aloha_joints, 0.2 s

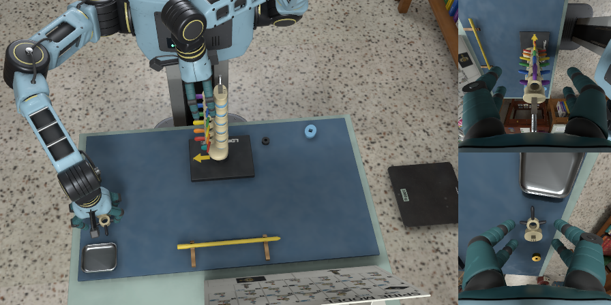R joints 110 36 -119 72 -67 85 -71, 550 -259 71, -11 -2 -99, 17 -99 0, 58, tips 19 -37 131, 19 37 131, -19 37 131, -19 -37 131. L joints 152 6 -117 83 -31 95 -119, 376 8 305, 0 12 -99, -100 -1 0, 100, tips 19 58 132, 19 -58 132, -19 -58 132, -19 58 132. Torso joints 614. Base. Camera 1106 1 1219, -53 5 -85, 8 100 1
[2.646, 0.108, -2.033, 1.457, -0.546, 1.651, -2.075, 0.89, 0.019, 0.058, 0.132, 0.019, -0.058, 0.132, -0.019, -0.058, 0.132, -0.019, 0.058, 0.132, 1.917, 0.634, -2.084, 1.254, -1.173, 1.484, -1.235, 0.52, 0.019, -0.037, 0.131, 0.019, 0.037, 0.131, -0.019, 0.037, 0.131, -0.019, -0.037, 0.131, 0.614, 0.000, 0.000, 0.000]

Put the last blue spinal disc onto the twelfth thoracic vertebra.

[2.652, 0.065, -2.004, 1.304, -0.528, 1.766, -2.092, 0.74, 0.019, 0.047, 0.131, 0.019, -0.048, 0.131, -0.019, -0.048, 0.131, -0.019, 0.048, 0.131, 1.917, 0.634, -2.084, 1.254, -1.173, 1.484, -1.234, 0.52, 0.019, -0.038, 0.131, 0.019, 0.038, 0.131, -0.019, 0.037, 0.131, -0.019, -0.036, 0.131, 0.614, 0.000, 0.000, 0.000]
